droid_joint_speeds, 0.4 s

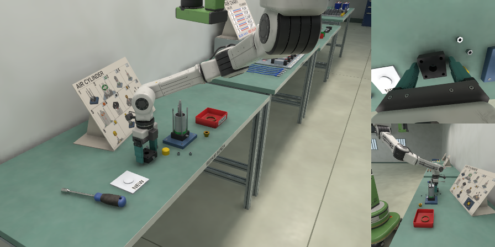R joints 36 64 -106 73 -111 68 28, 812 64 23, 0 0 -100, 28 -96 0, 76. Torso joints 570. Base. Camera -52 676 684, 65 -61 -45, -68 -73 1

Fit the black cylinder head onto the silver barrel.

[0.00, 0.00, 0.00, -0.01, 0.00, 0.00, 0.00, 0.62, 0.000, 0.000, 0.000, 0.000]
